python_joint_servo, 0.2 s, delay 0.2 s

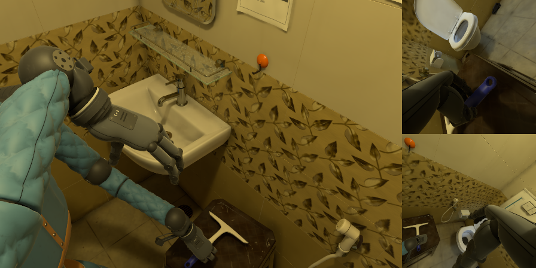R joints 128 3 -77 96 -95 103 -88, 427 69 1196, 0 0 -100, 100 0 0, 96, tips 17 -13 122, 29 106 124, 6 107 125, -18 107 121. L joints 20 12 -28 69 7 -44 -21, 519 208 548, 9 38 -92, -76 62 18, 20, tips 17 -27 123, 25 -63 124, 6 -64 125, -14 -59 121. Torso joints 314. Camera 561 -280 1609, -6 72 -69, 100 9 0
right.servo_j([2.232, 0.058, -1.351, 1.681, -1.656, 1.794, -1.541])
right.gripper.move(0.096)
right.move_thumb(0.017, -0.013, 0.122)
right.move_index(0.029, 0.106, 0.124)
right.move_middle(0.006, 0.107, 0.125)
right.move_ring(-0.018, 0.107, 0.121)
left.servo_j([0.357, 0.216, -0.496, 1.200, 0.124, -0.773, -0.364])
left.gripper.move(0.020)
left.move_thumb(0.017, -0.027, 0.123)
left.move_index(0.025, -0.063, 0.124)
left.move_middle(0.006, -0.064, 0.125)
left.move_ring(-0.014, -0.059, 0.121)
torso.move(0.314)

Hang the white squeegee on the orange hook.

left.servo_j([0.340, 0.248, -0.375, 1.504, 0.116, -1.049, -0.151])
left.gripper.move(0.005)
left.move_thumb(0.022, -0.064, 0.106)
left.move_index(0.023, -0.042, 0.116)
left.move_middle(0.006, -0.049, 0.119)
left.move_ring(-0.014, -0.054, 0.119)
